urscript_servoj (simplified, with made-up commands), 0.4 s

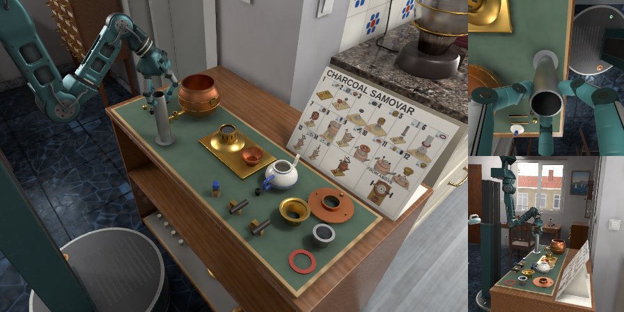R joints -3 0 132 -21 -96 -155, 391 -20 196, 0 0 -100, -86 51 1, 37, tips 0 -26 152, 23 14 152, -23 14 152. Torso joints 767. Base. Camera -19 -886 778, 48 57 -67, 77 -64 0
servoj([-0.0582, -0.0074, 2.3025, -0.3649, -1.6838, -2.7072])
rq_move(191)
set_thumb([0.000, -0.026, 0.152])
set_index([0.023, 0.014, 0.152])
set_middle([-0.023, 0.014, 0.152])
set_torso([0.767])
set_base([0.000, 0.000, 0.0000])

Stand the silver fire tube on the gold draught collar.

servoj([-0.0581, 0.0473, 2.3660, -0.3721, -1.7923, -2.7496])
rq_move(217)
set_thumb([0.000, -0.005, 0.142])
set_index([-0.003, -0.002, 0.137])
set_middle([0.003, -0.001, 0.138])
set_base([0.000, 0.000, 0.0002])
